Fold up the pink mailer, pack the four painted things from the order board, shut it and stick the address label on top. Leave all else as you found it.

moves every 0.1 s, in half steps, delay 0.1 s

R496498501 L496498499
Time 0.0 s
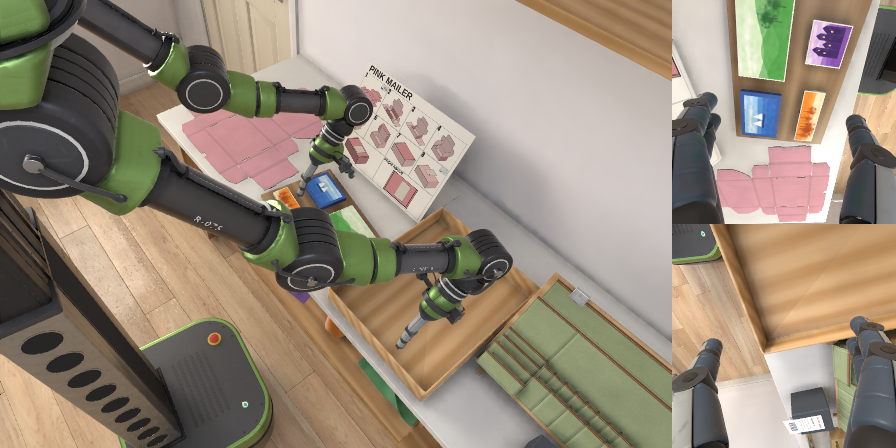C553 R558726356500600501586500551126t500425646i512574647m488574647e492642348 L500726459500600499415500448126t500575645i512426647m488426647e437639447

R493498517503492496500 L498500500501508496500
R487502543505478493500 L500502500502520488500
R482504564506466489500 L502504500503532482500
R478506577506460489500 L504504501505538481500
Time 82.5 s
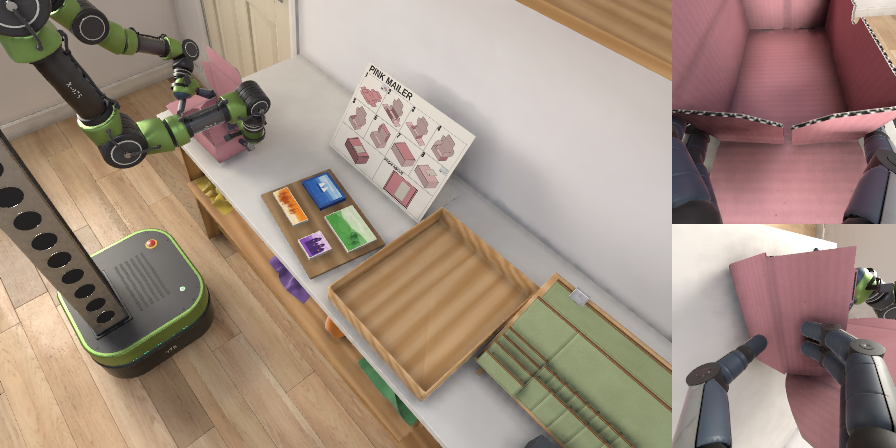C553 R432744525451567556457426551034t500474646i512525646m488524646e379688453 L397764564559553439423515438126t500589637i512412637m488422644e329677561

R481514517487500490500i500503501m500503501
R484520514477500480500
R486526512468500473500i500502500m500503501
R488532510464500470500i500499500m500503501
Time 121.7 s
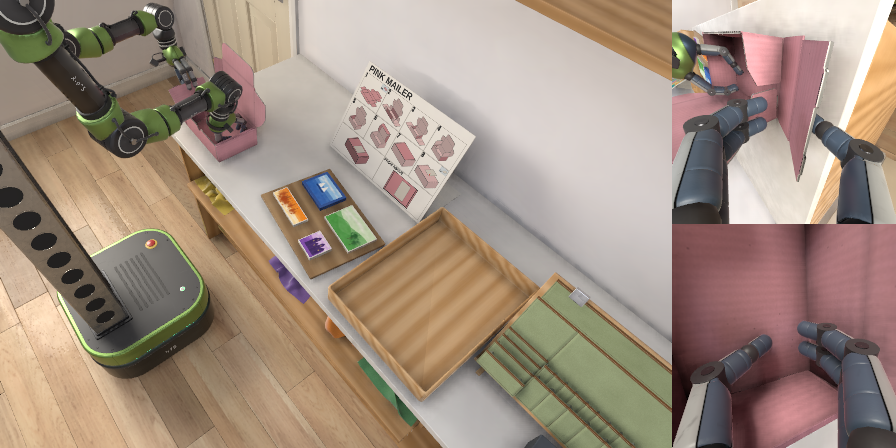C553 R425762543517588545572458555025t500479645i512522647m488522647e377687460 L383750588546565440460576551036t500528646i512475646m488475646e309687547

L540434450
Rt500479504 L547440445
Rt500478504 L552450439
L555460436t500498499
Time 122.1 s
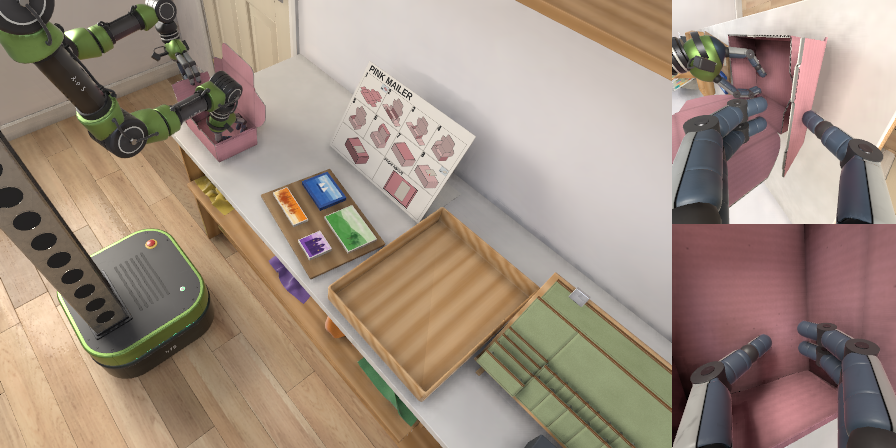C553 R425762543517588545572458555026t500479645i512522647m488522647e377687460 L390739580546565440460576551035t500528646i512475646m488475646e309688543

Rt500478503 L553468433t500497499
Rt500478503 L551476433
L543490444
Rt500478503 L533504457
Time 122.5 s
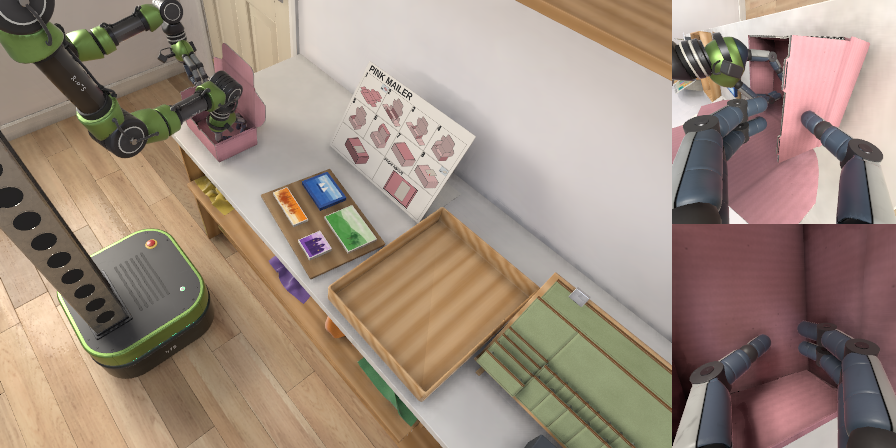C553 R426762543517587545572457555027t500478645i512522647m488522647e377687460 L399734569546565440460576551034t500526645i512475646m488475646e310688541

Rt500478503 L523514467
L518518475
L511514481t500499500
Rt500477503 L503508492
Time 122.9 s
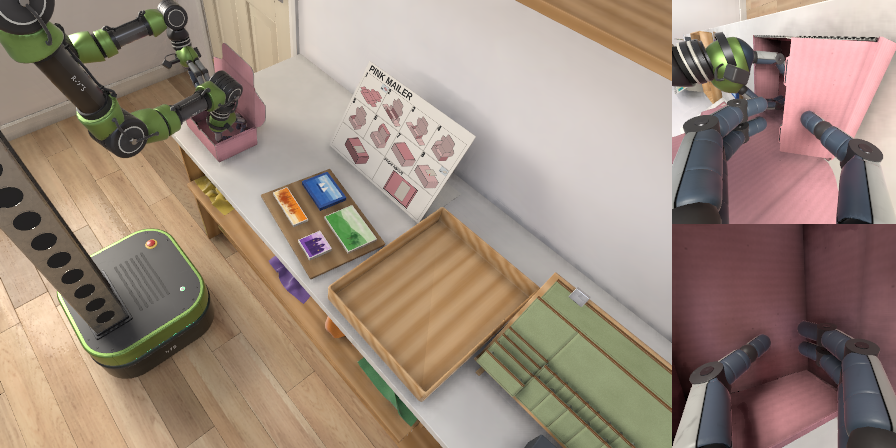C553 R426762543517588545572457555027t500478645i512522647m488522647e377687460 L403736564546565439460576551034t500526645i512475646m488475646e311688540

L486492514
L468482537
L449482565
L436492583t500502501
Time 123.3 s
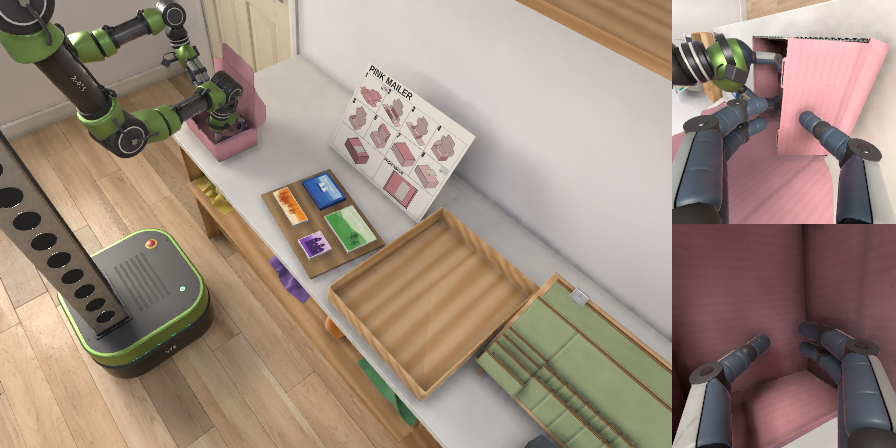C553 R426762543517587546572457555027t500477645i512522647m488522647e377687460 L400735567546565439460576550032t500524645i512475646m488475646e311688540

L428506596
L424518599
L424530599t500501500
L425540591500500500500
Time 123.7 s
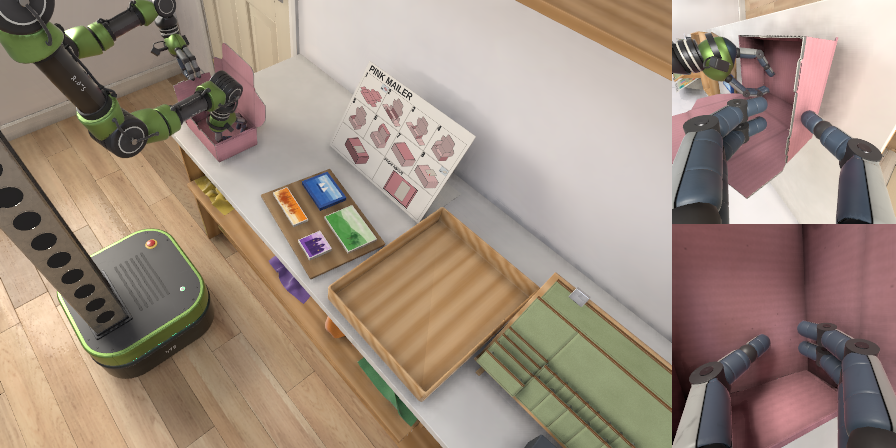C553 R426762543517587545572457555028t500477645i512522647m488522647e377687460 L388736582547564439460577550034t500526646i512475646m488475646e309687544

L438548573494500497500
L453554551489500492500
L481558517487500490500
L504556490489500490500
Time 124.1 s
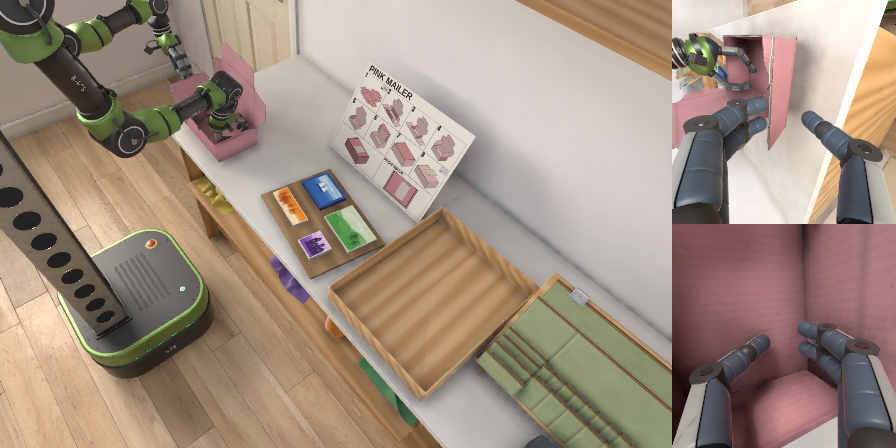C553 R426762543517587545572457555028t500477646i512522647m488522647e377687460 L379744594548560436462580547035t500527646i512475646m488475646e309686549

L513540482
Rt500477503
hold
hold
